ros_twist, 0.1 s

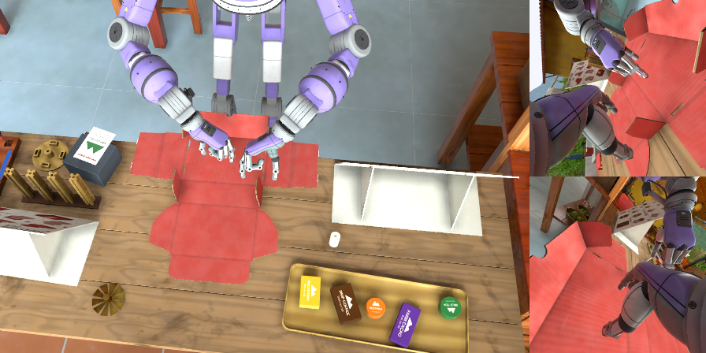R 533 -22 825, 16 0 -99, 24 97 4, 50, tips 15 2 124, 15 90 126, 6 44 74, -10 40 66. L 625 112 892, 58 1 -82, -4 100 -2, 48, tips 15 -3 125, 15 -90 125, 6 -43 74, -10 -40 66. Base. Camera 1315 214 2142, -48 -6 -88, -10 100 -2

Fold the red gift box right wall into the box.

right_twist: {linear: {x: -0.006, y: 0.012, z: -0.099}, angular: {x: 0.00, y: 0.05, z: 0.03}}
right_gripper: {position: 0.050}
right_thumb: {thumb_x: 0.000, thumb_y: 0.000, thumb_z: 0.000}
right_index: {index_x: 0.000, index_y: 0.000, index_z: 0.000}
right_middle: {middle_x: 0.000, middle_y: 0.000, middle_z: 0.000}
right_ring: {ring_x: 0.000, ring_y: 0.000, ring_z: 0.000}
left_twist: {linear: {x: 0.036, y: 0.014, z: -0.013}, angular: {x: 0.08, y: -0.24, z: -0.06}}
left_gripper: {position: 0.048}
left_thumb: {thumb_x: 0.000, thumb_y: 0.000, thumb_z: 0.000}
left_index: {index_x: 0.000, index_y: 0.000, index_z: 0.000}
left_middle: {middle_x: 0.000, middle_y: 0.000, middle_z: 0.000}
left_ring: {ring_x: 0.000, ring_y: 0.000, ring_z: 0.000}
cmd_vel: {linear: {x: 0.000, y: 0.000}, angular: {z: 0.00}}
